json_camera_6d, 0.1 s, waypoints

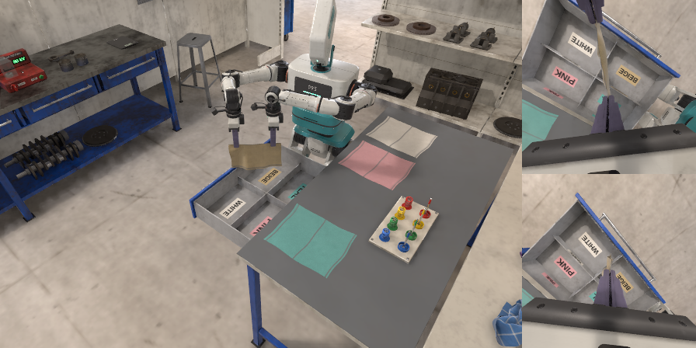R -117 -140 1708, 2 74 67, -3 -67 74, 2. L 57 -147 1708, 2 74 68, -2 -68 74, 2. Base. Camera 2052, -2 -74 -67
{"right": {"position": [-0.117, -0.140, 1.708], "rotation": [-0.999, 0.037, -0.006, -0.030, -0.673, 0.739], "gripper": 0.002}, "left": {"position": [0.057, -0.147, 1.708], "rotation": [-1.000, 0.031, -0.003, -0.023, -0.676, 0.736], "gripper": 0.002}, "base": [0.000, 0.000, 0.000]}

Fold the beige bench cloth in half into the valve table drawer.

{"right": {"position": [-0.116, -0.140, 1.708], "rotation": [-1.000, 0.027, 0.004, -0.015, -0.675, 0.738], "gripper": 0.000}, "left": {"position": [0.058, -0.147, 1.708], "rotation": [-0.999, 0.033, 0.004, -0.019, -0.674, 0.739], "gripper": 0.000}, "base": [0.000, 0.000, 0.000]}
